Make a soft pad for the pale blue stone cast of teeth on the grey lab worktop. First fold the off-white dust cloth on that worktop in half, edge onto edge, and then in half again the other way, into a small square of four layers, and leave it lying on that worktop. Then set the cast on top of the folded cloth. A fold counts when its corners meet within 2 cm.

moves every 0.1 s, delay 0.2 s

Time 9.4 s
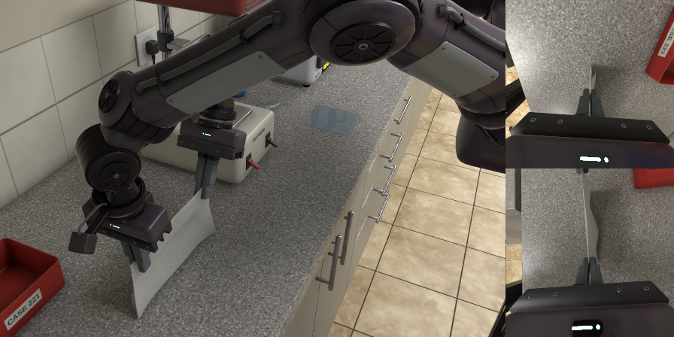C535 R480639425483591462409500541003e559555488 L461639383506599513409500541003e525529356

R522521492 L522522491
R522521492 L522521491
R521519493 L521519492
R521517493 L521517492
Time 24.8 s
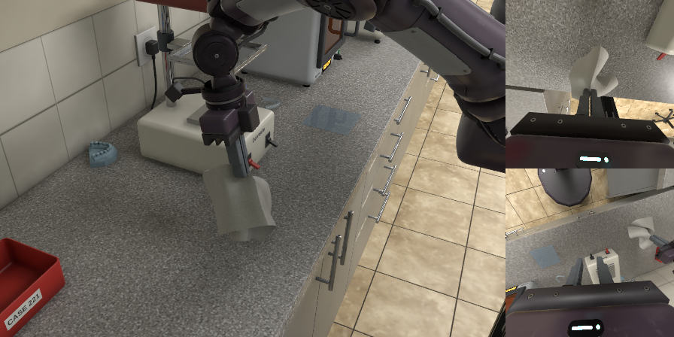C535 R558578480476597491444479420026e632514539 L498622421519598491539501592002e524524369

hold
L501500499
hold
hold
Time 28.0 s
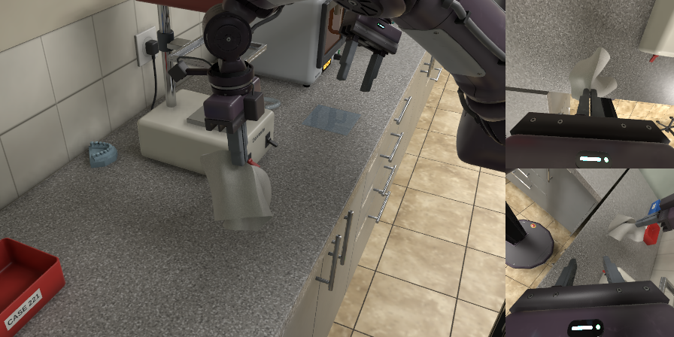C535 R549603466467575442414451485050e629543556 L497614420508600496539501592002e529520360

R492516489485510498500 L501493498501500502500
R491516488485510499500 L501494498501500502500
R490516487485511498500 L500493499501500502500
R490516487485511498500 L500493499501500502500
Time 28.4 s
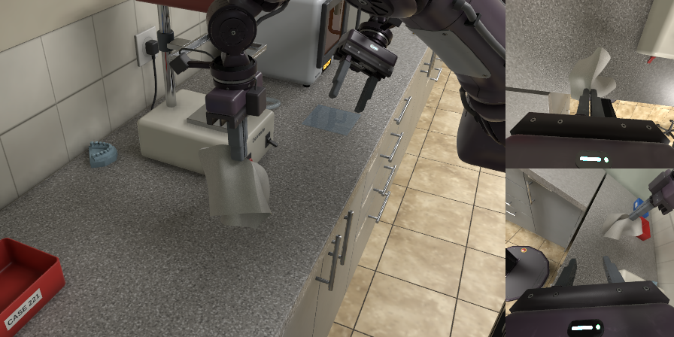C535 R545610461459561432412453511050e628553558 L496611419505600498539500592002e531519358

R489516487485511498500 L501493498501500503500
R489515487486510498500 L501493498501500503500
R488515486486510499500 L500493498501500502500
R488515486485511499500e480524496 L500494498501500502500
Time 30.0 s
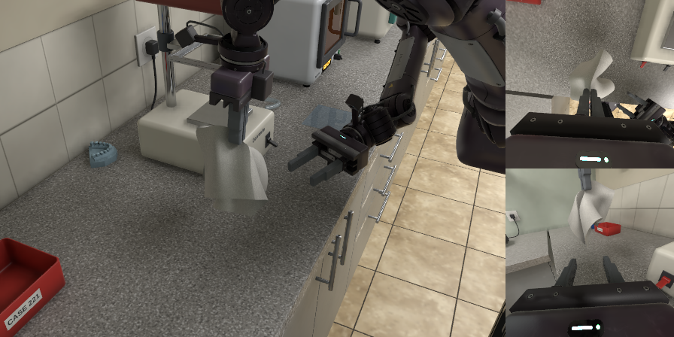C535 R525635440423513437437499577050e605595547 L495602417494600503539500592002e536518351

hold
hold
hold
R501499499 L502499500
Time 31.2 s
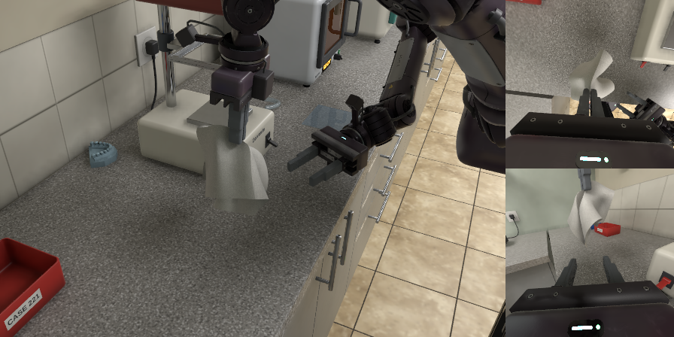C535 R524634440423513437437499577050e604595547 L496602417494600503539500592002e536518351

R495498493498498501500
R488497485498495502500
R485497482497494502500
R487497483498495502500e482500488
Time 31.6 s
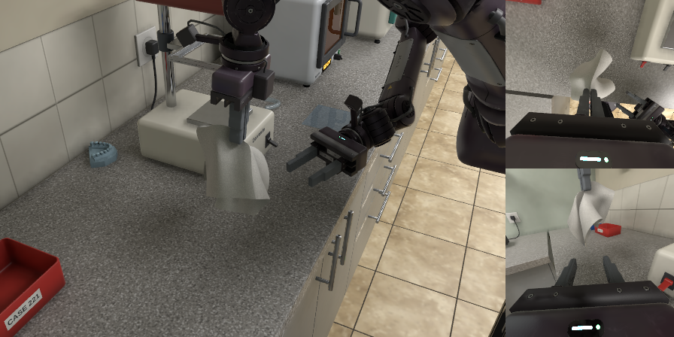C535 R522634438425511435435500576050e601596545 L496602417494600503539500592002e536518351

R493497490499497502500 Le496502500
R499498497
hold
hold
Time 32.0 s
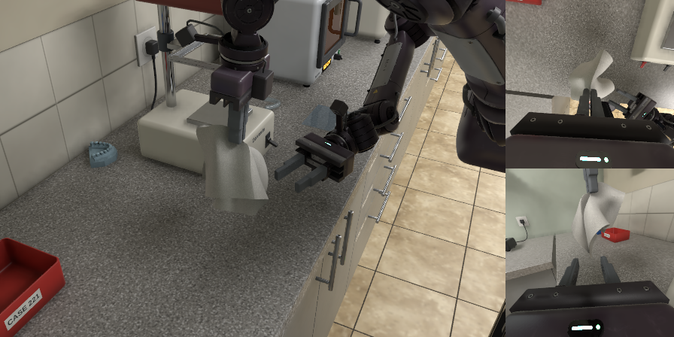C535 R517633432429507430430500572041e596596542 L495602417494600503539500592002e536519350

hold
hold
hold
R501500501
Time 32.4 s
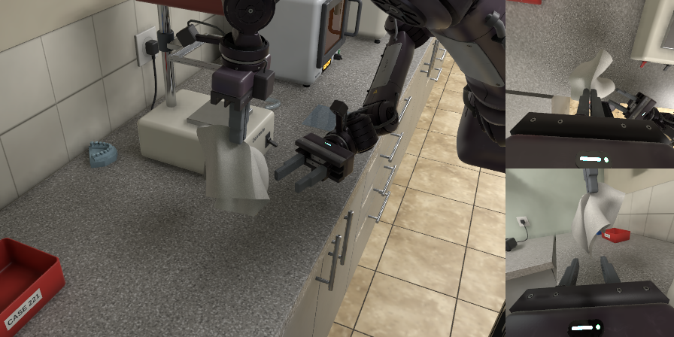C535 R517633432429507430430500572041e596596542 L496602417494600503539500592002e536519350

hold
hold
hold
hold
hold
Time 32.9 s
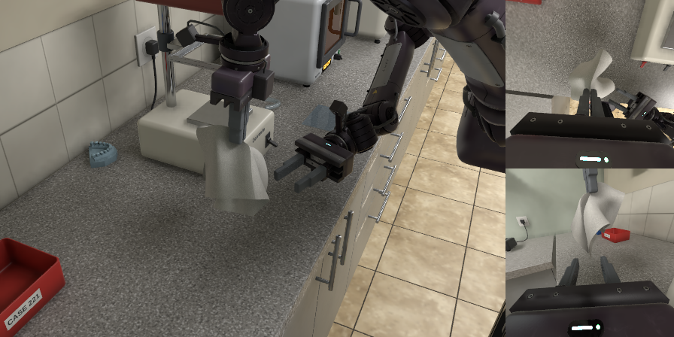C535 R517633432429507430430500572041e596596542 L496602417494600503539500592002e536519350

hold
hold
hold
hold
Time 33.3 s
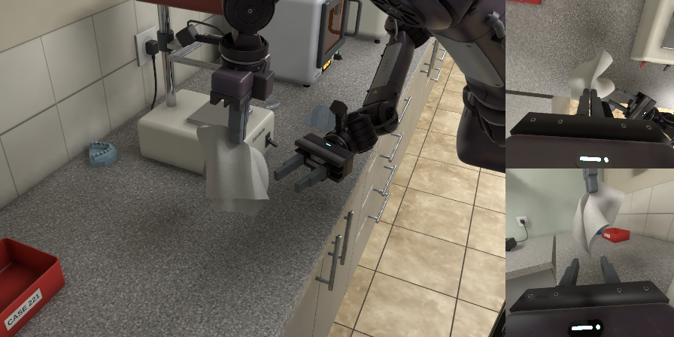C535 R517633432429507430430500572041e596596542 L496602417494600503539500592002e536519350

R495499493500500500491
R488500487
R486501484
R486500483
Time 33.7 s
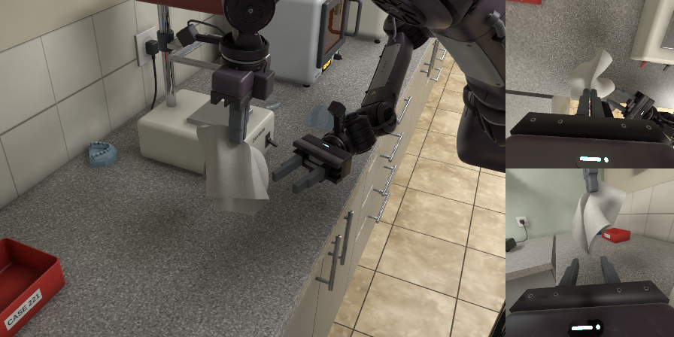C535 R515633429429507430430500572041e594597540 L496602417494600503539500592002e536519350

R486500484
R486500485
R487500486
R489500487500499500500
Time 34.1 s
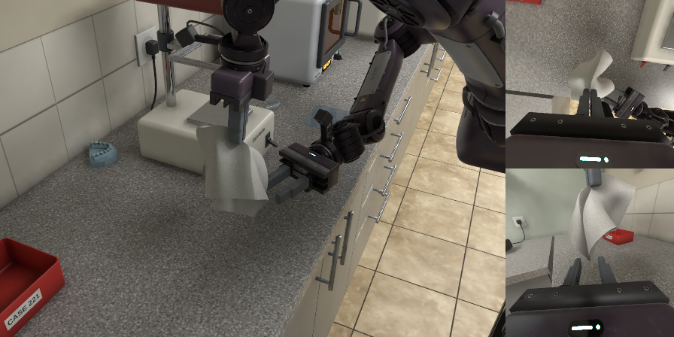C535 R508634422429507430430500572032e588600533 L496602417494600503539500592002e536519350

R494499493
R499498498
hold
hold
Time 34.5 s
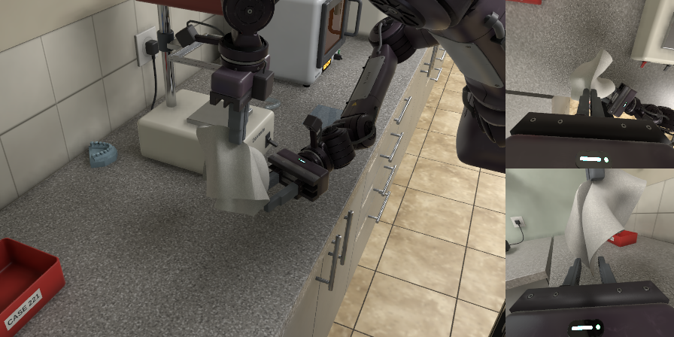C535 R504634418429507430430500571032e585601530 L495602417494600503539500592002e536519350

hold
hold
hold
hold
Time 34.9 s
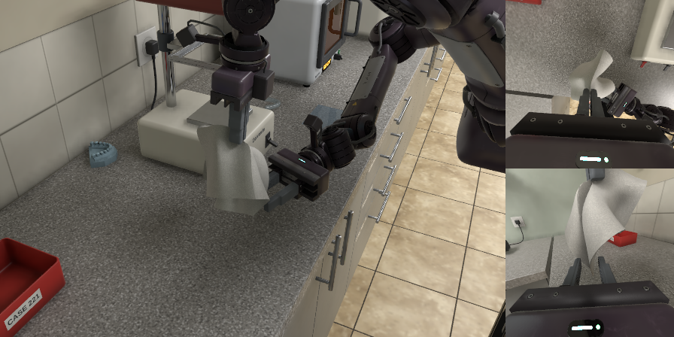C535 R504634418429507430430500571032e585601530 L496602417494600503539500592002e536519350

hold
hold
hold
hold
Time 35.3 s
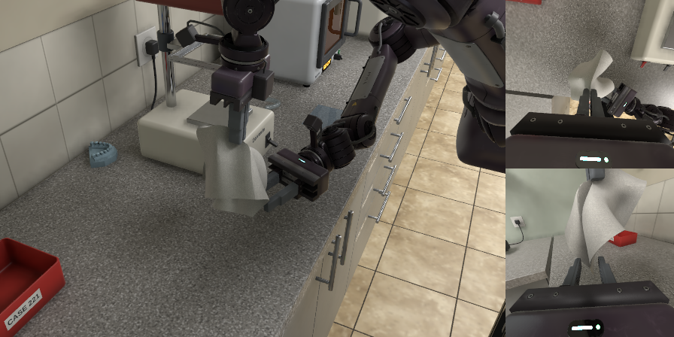C535 R504634418429507430430500571032e585601530 L496602417494600503539500592002e536519350

hold
hold
hold
hold
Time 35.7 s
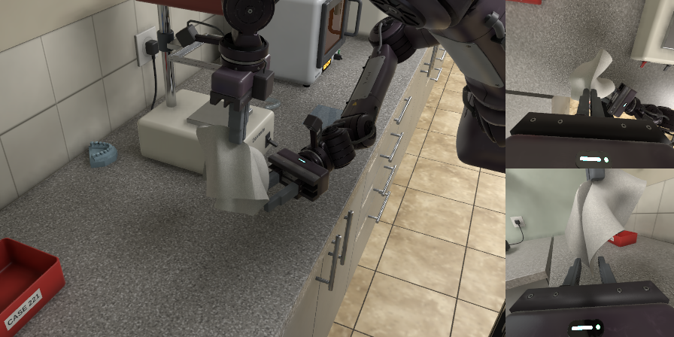C535 R504634418429507430430500571032e585601530 L496602417494600503539500592002e536519350

hold
R501499501500500500468
hold
hold
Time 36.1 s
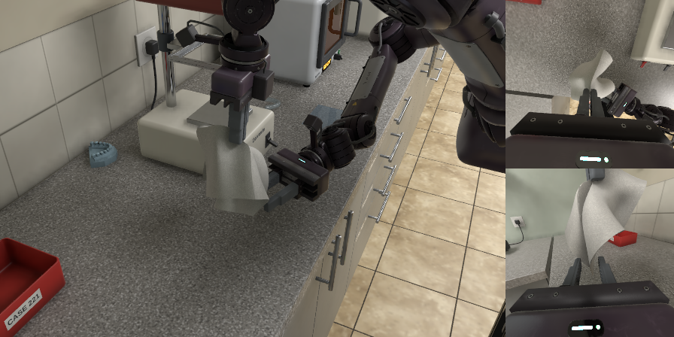C535 R504634418429507430430500571032e585601530 L496602417494600503539500592002e536519350

hold
hold
hold
hold
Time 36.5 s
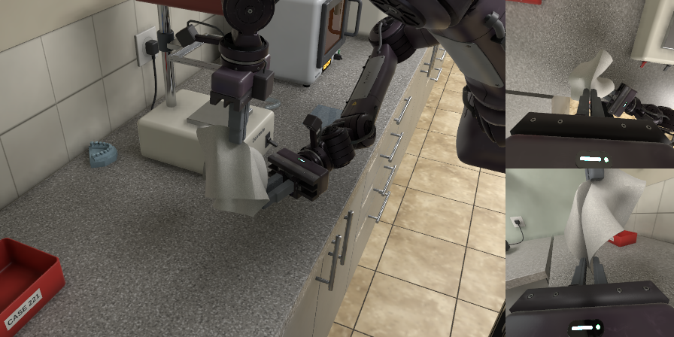C535 R504634418429507430430500571002e585600530 L496602417494600503539500592002e536519350

hold
hold
hold
hold
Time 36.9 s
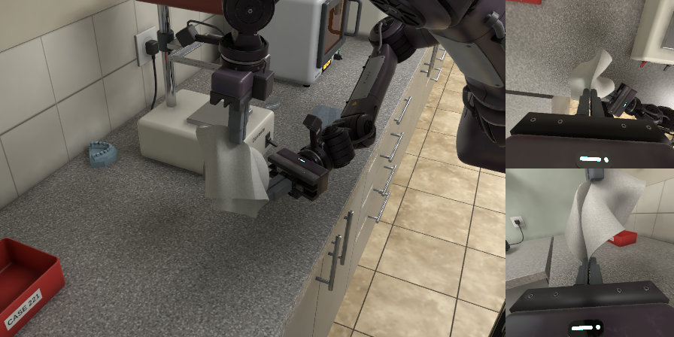C535 R504634418429507430430500571002e585600530 L496602417494600503539500592002e536519350

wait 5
R504495502502500498500 L502508498
R506491504505500495500 L502517495
R507487505507500493500e496475512 L501520493
R508486506508499492500 L501521492
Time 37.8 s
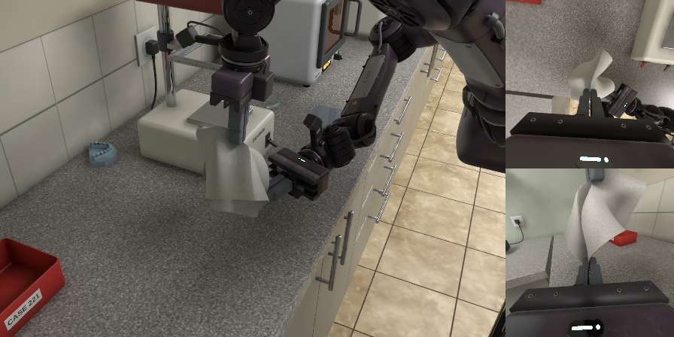C535 R505633419429510430430500571002e585597532 L496605416494600503539500592002e535520349

R509485506509499492500 L502521493
R509484506509499491500 L502520493
R509484507509499491500 L502520493
R509484507509499491500 L502521493
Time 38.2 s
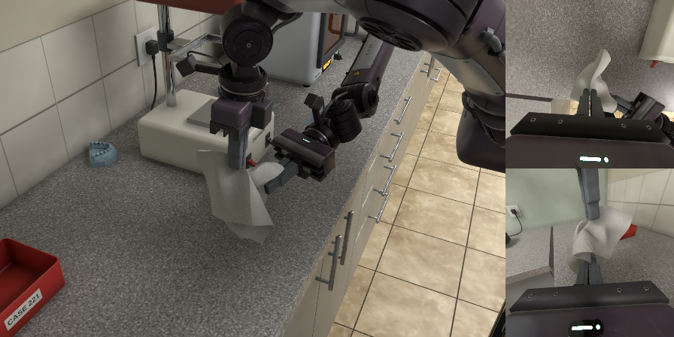C535 R508627421432527432429500570002e584585537 L495614413494600503539500592002e533524347

R508485506509499492500 L502521493
R508486506508499492500 L501520493
R507489504507499493500 L501518493
R506491504505500495500 L502516495500500501500
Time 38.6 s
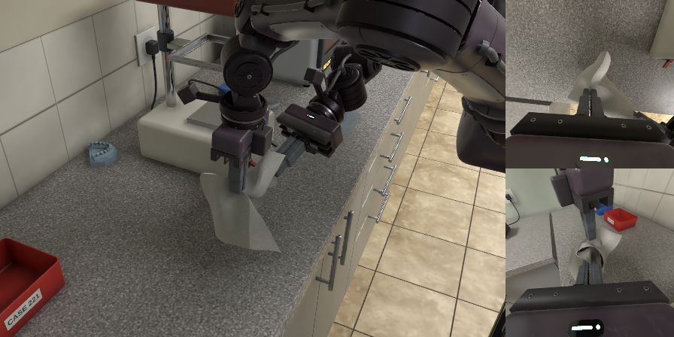C535 R511620424438545436428500569002e582573539 L496624410494600503539500592002e531528346

R504494502503500498500 L502509497
hold
hold
hold
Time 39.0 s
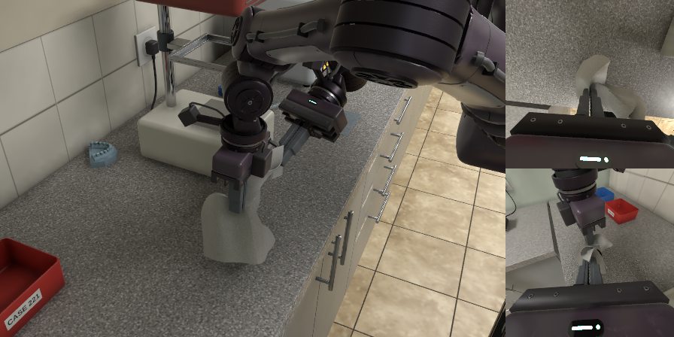C535 R512617425441553439428500569002e581568538 L496630408494600503539500592002e531530345

R502499501
hold
hold
hold
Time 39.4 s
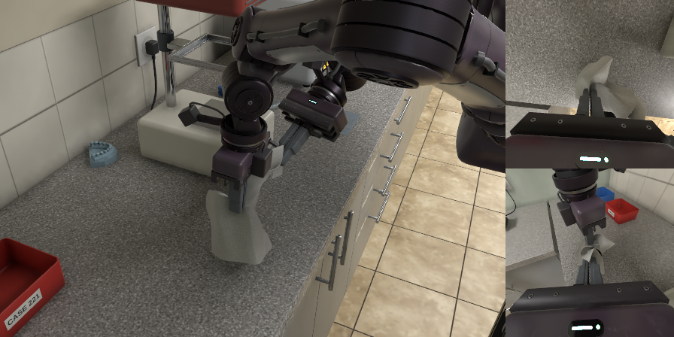C535 R512617425441553439428500569002e581569538 L496630408493600503539500592002e531530345

hold
hold
hold
hold
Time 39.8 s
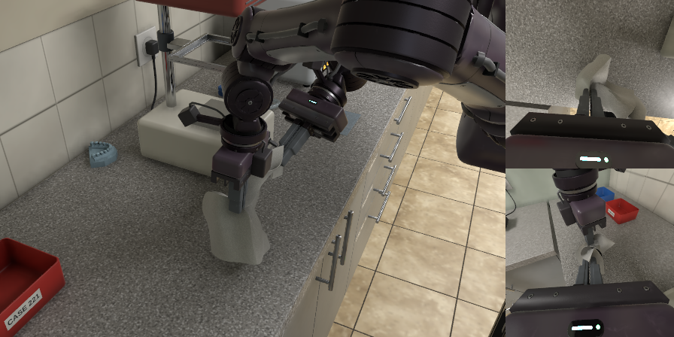C535 R512617425441553439428500569002e581569538 L496630408493600503539500592002e531530345

hold
hold
hold
hold
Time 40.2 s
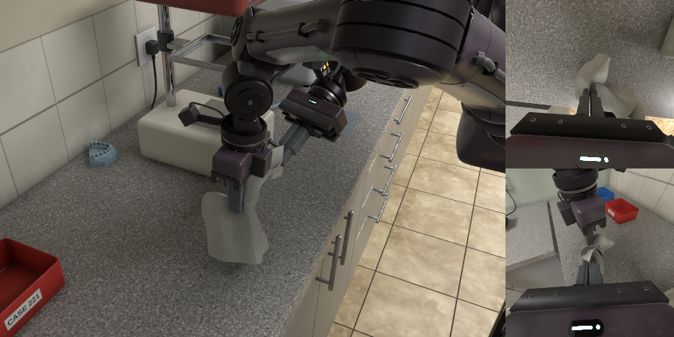C535 R512617425441553439428500569002e581569538 L496630408493600503539500592002e531530345

hold
hold
hold
hold
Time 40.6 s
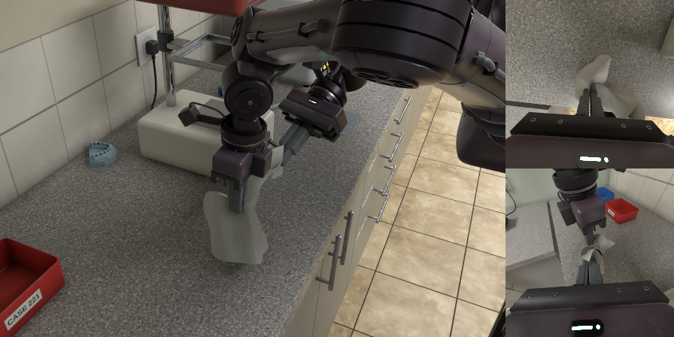C535 R512617425441553439428500569002e581569538 L496630408493600503539500592002e531530345

hold
hold
hold
hold
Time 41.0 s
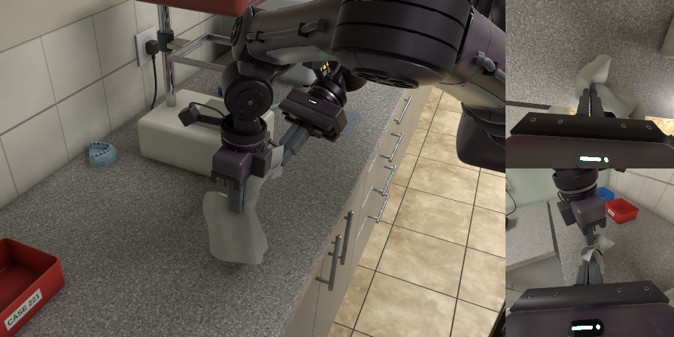C535 R512617425441553439428500569002e581569538 L496630408493600503539500592002e531530345

hold
hold
hold
hold
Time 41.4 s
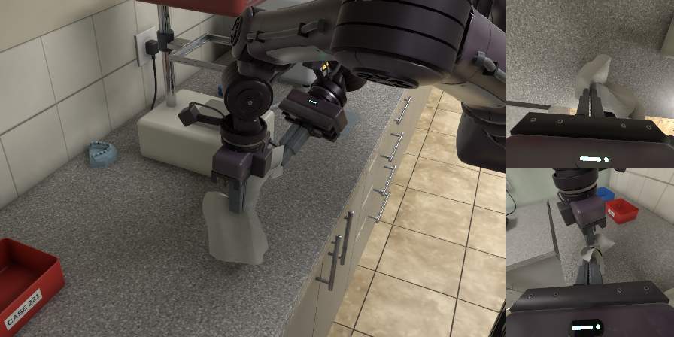C535 R512617425441553439428500569002e581569538 L496630408493600503539500592002e531530345

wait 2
L501500500500500500540
L501500500500500500540
L502500500500500500540
L502499500499500500540
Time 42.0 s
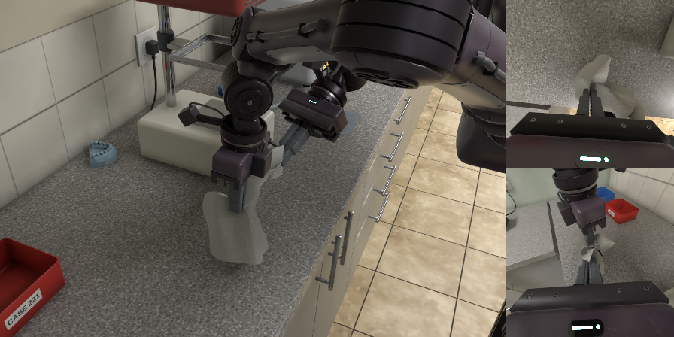C535 R512617425441553439428500569002e581569538 L496630408494600503539499592002e531530345

L501499500499500501528
L501499501500500501500
hold
hold
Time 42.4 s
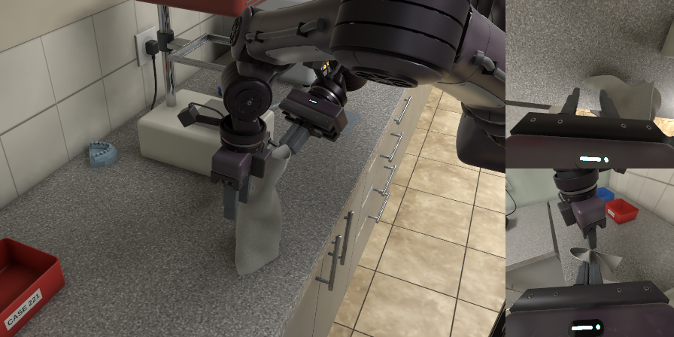C535 R512617425441553439428500569002e581569538 L496630408493600502539500592044e531530345

hold
hold
hold
hold
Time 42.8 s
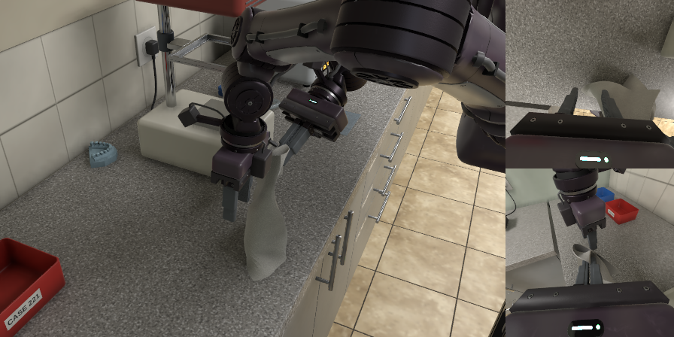C535 R512617425441553439428500569002e581569538 L496630408493600503539500592044e531530345

hold
hold
hold
hold
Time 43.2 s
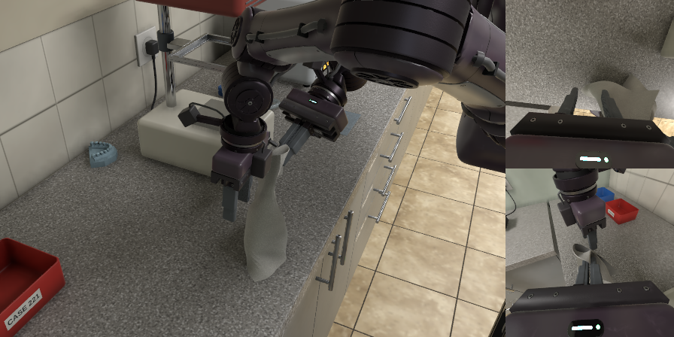C535 R512617425441553439428500569002e581569538 L496630408493600503539500592044e531530345

hold
R501495501501500499500 L501497496503502503500e504509488
R501491502503500497500 L500494492507505506500
R502489501504499497500 L499492488510507508500
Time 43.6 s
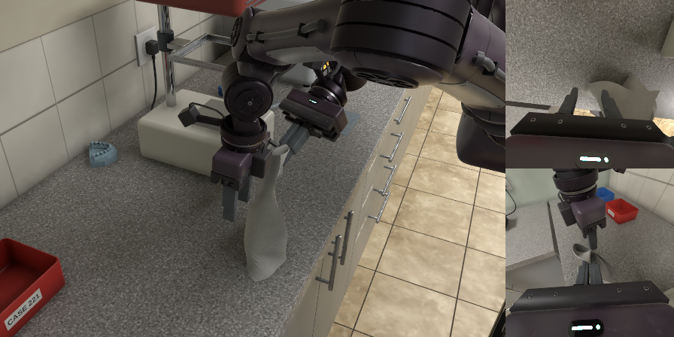C535 R512617425441553439428500569002e581568538 L495630408493600503539500592044e532531342

R502489501504499497500 L499492486511507509500
R501490503503500497500 L500492488510507509500
R501490504503500497500 L500493490510507509500
R501490504503500497500 L501495494509507508500
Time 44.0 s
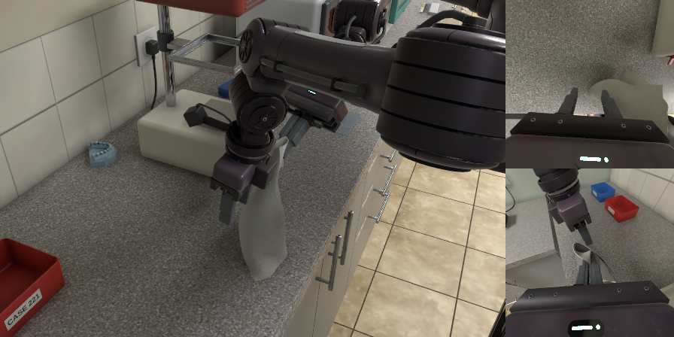C535 R512613426444559441427500569002e579562536 L495627402482596520549492587044e543547323

R501490503504500497500 L504497497508506507500
R501491503504499497500 L505498497507505506500e520563499
R501490503503499497500 L505499494507505506500e527539497
R502487504504500496500 L506499492509506508500e537539498
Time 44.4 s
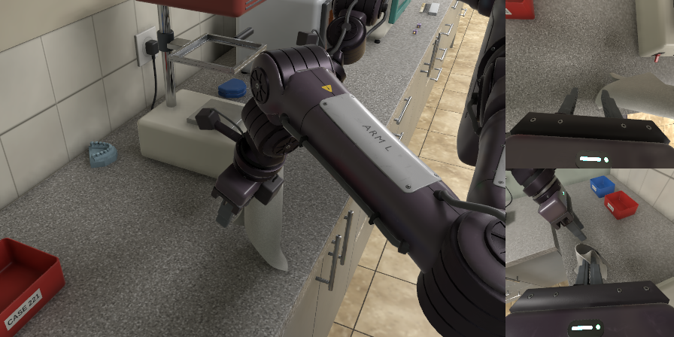C535 R512609427447564444427499568002e578557535 L495625400473590535559486580044e553583317

R502485504505499496500 L508499492511508509500e544542501
R502484503505499496500 L510500492512508510500e548535504
R501485503505500495500 L511501494512508510500e549526505
R501485504505499495500 L511502496511508510500e548519505
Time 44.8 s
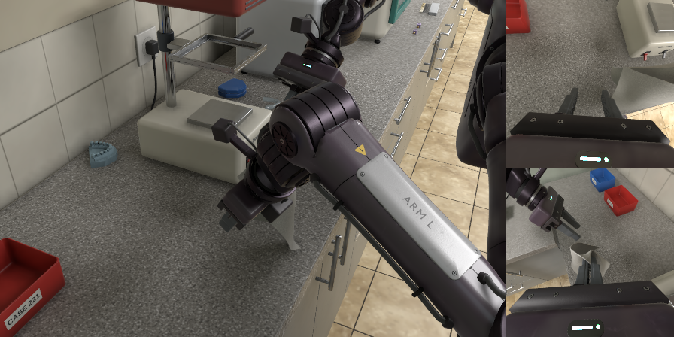C535 R512603428452571448426500567002e577550532 L497625397468580551569483571044e572600317

R501485504506499495500 L511502496511508511500e545512506
R501485504506499496500 L512502496512508511500e542509508
R501485504505499496500 L513502496512508510500e537510511
R501485504505500495500 L513503496512508510500
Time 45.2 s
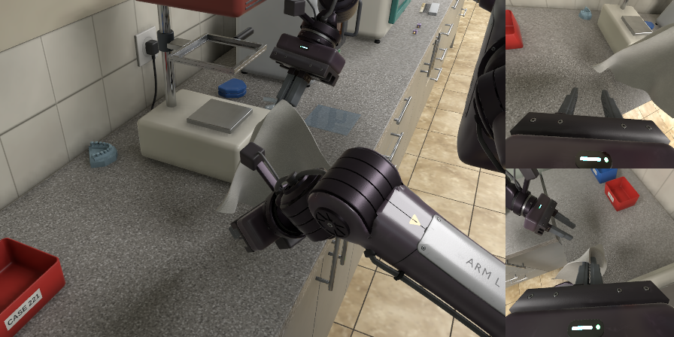C535 R512597430458578454426500567002e576542527 L501626394463564568579483559044e593607321

R501485504505500495500 L512503496512508510500
R501485503505499496500 L512503496511508510500
R501486503505499496500 L512502496511509511500
R501488503504499496500 L513502496512509510500
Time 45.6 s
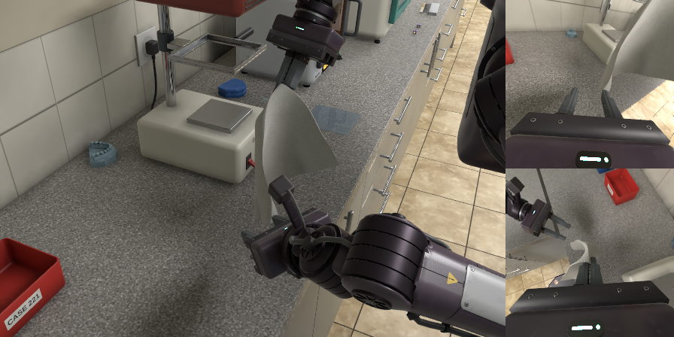C535 R512591431464584460425500566002e576536522 L506627392464544582588486546044e605610326

R501490503504500497500 L513503496512508510500
R502491503503500498500 L512503497511508510500
R502492503502499498500 L511502497510507509500
R502492503502499497500 L509501498508506507500
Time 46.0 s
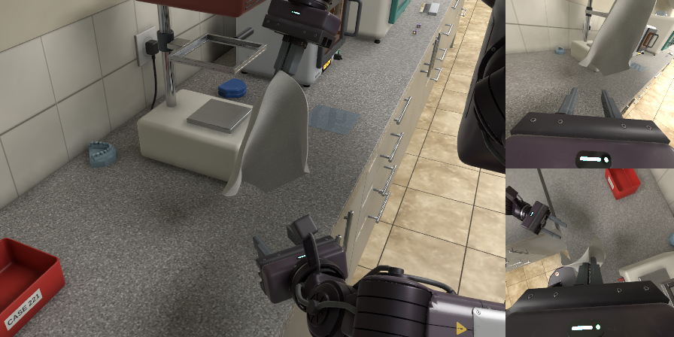C535 R512586432469589465425500566002e575531517 L511629390470523592594494533044e608611328

R502493502502500498500 L507501498506504505500
L504500499
R502499500501500500500
R502499501
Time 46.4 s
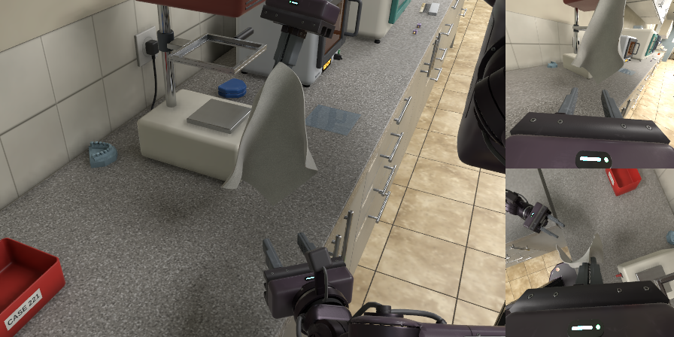C535 R512583433472590468424500565002e576529515 L514630389475510596597500525044e607610327

hold
hold
hold
L501499501
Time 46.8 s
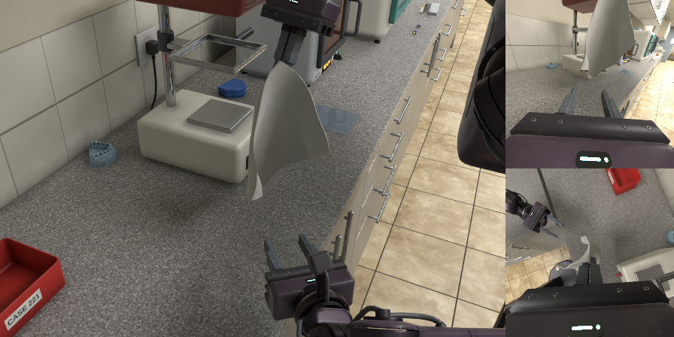C535 R512583433473591468424500565002e576528515 L514630389475510596597500525044e607610327

hold
hold
hold
hold
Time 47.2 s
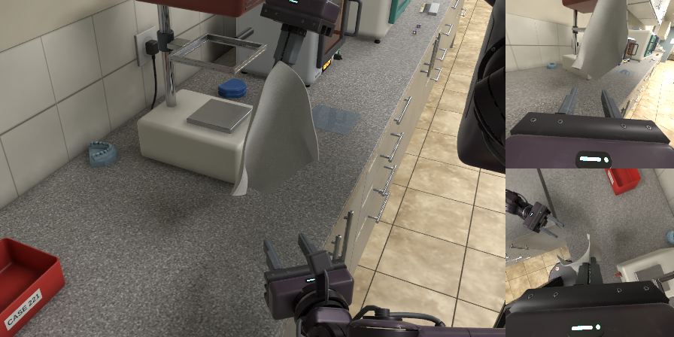C535 R512583433473591468424500565002e576528515 L514630389475510596597500525044e607610327

hold
hold
hold
hold
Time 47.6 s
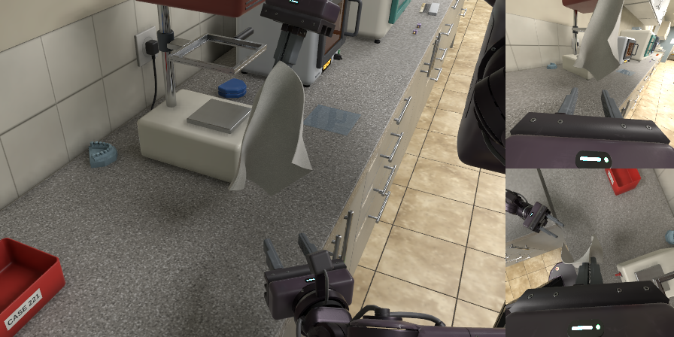C535 R512583433473591468424500565002e576528515 L514630389475510596597500525044e607610327

hold
hold
hold
hold
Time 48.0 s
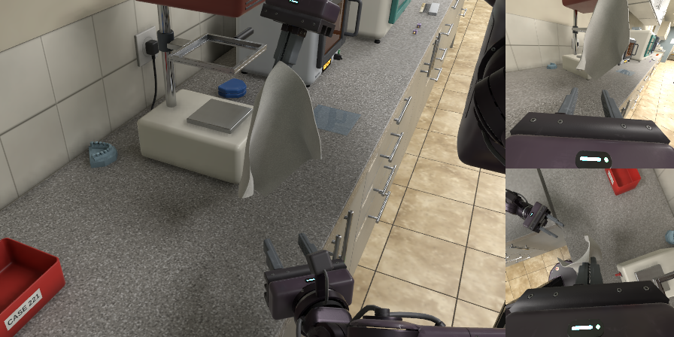C535 R512583433473591468424500565002e576528515 L514630389475510596597500525044e607610327

hold
hold
hold
hold
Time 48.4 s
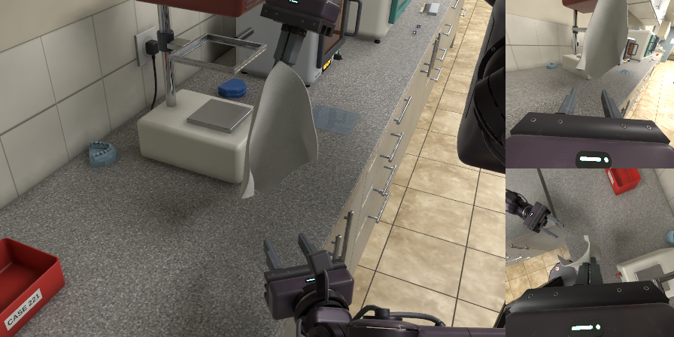C535 R512583433473591468424500565002e576528515 L514630389475510596597500525044e607610327

hold
hold
hold
hold
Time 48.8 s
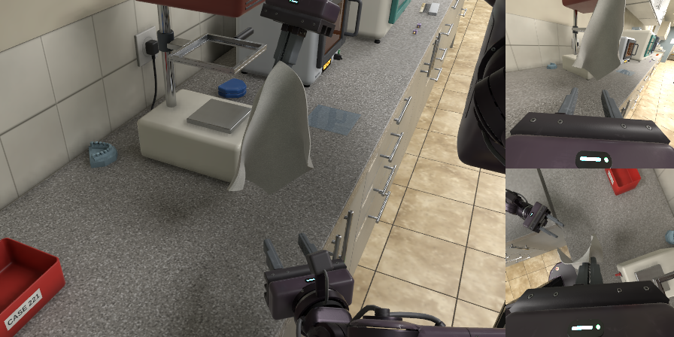C535 R512583433473591468424500565002e576528515 L514630389475510596597500525044e607610327

hold
hold
hold
hold
